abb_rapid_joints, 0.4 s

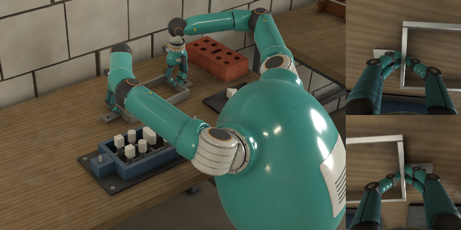R joints 92 83 -68 99 -85 85 -32, 510 -344 881, 0 0 -100, -33 -94 0, 2, tips 0 -12 144, 12 8 146, -12 8 146. L joints 120 16 -88 47 -81 79 -53, 602 -88 881, 10 -3 -99, -34 -94 -1, 2, tips 0 10 144, 12 -10 146, -12 -9 146. Torso joints 411. Base. Camera -391 1312 2059, 39 -72 -58, -87 -49 2
T_ROB_R: MoveAbsJ [92.0,83.4,-68.2,99.5,-85.0,84.7,-32.4], vmax, fine, tool0;
T_ROB_R: g_MoveTo 2.4;
T_ROB_R: Set_thumb [0.0,-11.6,144.2];
T_ROB_R: Set_index [11.5,7.8,145.6];
T_ROB_R: Set_middle [-11.5,7.9,145.7];
T_ROB_L: MoveAbsJ [119.8,15.6,-87.8,47.5,-80.7,78.9,-52.9], vmax, fine, tool0;
T_ROB_L: g_MoveTo 2.4;
T_ROB_L: Set_thumb [0.0,10.0,144.4];
T_ROB_L: Set_index [11.5,-9.6,146.2];
T_ROB_L: Set_middle [-11.5,-9.5,146.2];
Set_torso [410.8];
Set_base [0.0,0.0,0.0];

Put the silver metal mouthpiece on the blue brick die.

T_ROB_R: MoveAbsJ [92.0,83.7,-67.9,99.6,-84.5,84.7,-32.6], vmax, fine, tool0;
T_ROB_R: g_MoveTo 0.0;
T_ROB_R: Set_thumb [0.0,18.5,124.6];
T_ROB_R: Set_index [11.5,-16.9,132.3];
T_ROB_R: Set_middle [-11.5,-16.4,131.6];
T_ROB_L: MoveAbsJ [120.2,16.1,-87.6,48.5,-80.5,79.1,-52.4], vmax, fine, tool0;
T_ROB_L: g_MoveTo 0.0;
T_ROB_L: Set_thumb [0.0,-21.3,123.3];
T_ROB_L: Set_index [11.5,15.3,132.3];
T_ROB_L: Set_middle [-11.5,15.4,132.2];
Set_base [0.0,-0.1,0.0];
